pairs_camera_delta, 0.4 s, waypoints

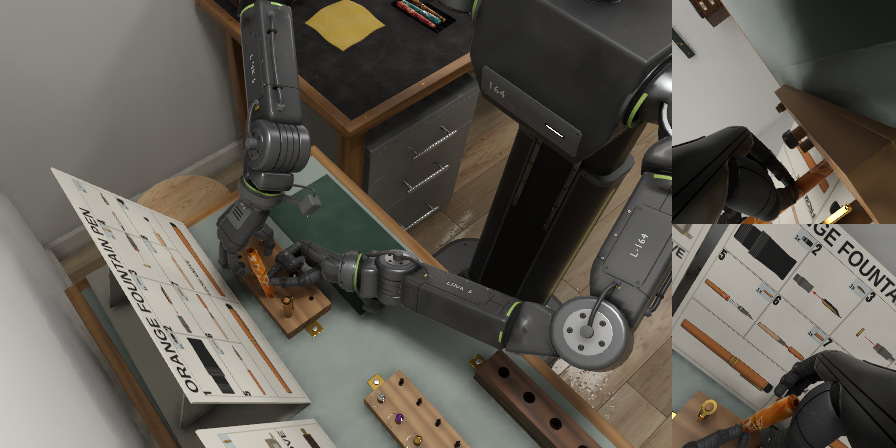R -124 54 918, 14 55 82, -81 54 -22, 32, tips 12 17 104, 20 61 105, 5 62 105, -8 34 56, -18 32 50. L -102 89 978, -91 41 -12, 41 75 -52, 0, tips 13 -35 103, 14 -47 105, 5 -37 56, -8 -35 50, -18 -34 45. Base. Camera 917, 0 -58 -81

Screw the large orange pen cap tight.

R: position x=-1 y=+0 z=+1 rotation rx=-6.3 ry=-27.6 rz=-40.5 grip=+1 thumb thumb_x=+0 thumb_y=+0 thumb_z=+0 index index_x=+0 index_y=+0 index_z=+0 middle middle_x=+0 middle_y=+0 middle_z=+0 ring ring_x=+0 ring_y=+0 ring_z=+0 little little_x=+0 little_y=+0 little_z=+0 | L: position x=-3 y=+3 z=-2 rotation rx=-0.1 ry=-0.2 rz=-0.2 thumb thumb_x=+1 thumb_y=-3 thumb_z=-1 index index_x=+1 index_y=+6 index_z=-2 middle middle_x=+0 middle_y=+0 middle_z=+1 ring ring_x=+0 ring_y=+0 ring_z=+1 little little_x=+1 little_y=+0 little_z=+0 | base forward=+0 left=+0 turn_left=+0.0
